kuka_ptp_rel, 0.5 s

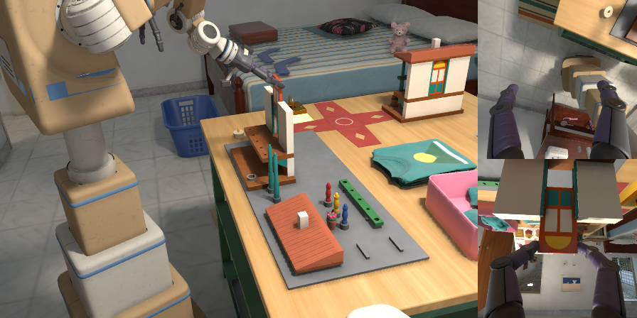R joints 113 -11 -135 104 -75 -28 138, 508 -173 1056, 75 -29 -60, 36 93 0, 57, tips 0 -36 145, 0 37 146. L joints 122 44 -111 114 -83 21 -113, 358 310 1109, 0 0 -100, 0 -100 0, 126, tips 0 75 146, 0 -74 147. Torso joints 597. Base. Camera -229 -1121 1457, 47 75 -47, 82 -56 -7

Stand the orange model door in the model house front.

R: PTP_REL {A1 -1.59, A2 -0.98, A3 -1.91, A4 -1.30, A5 1.31, A6 -0.84, A7 0.33}
R: GRIP(42.1)
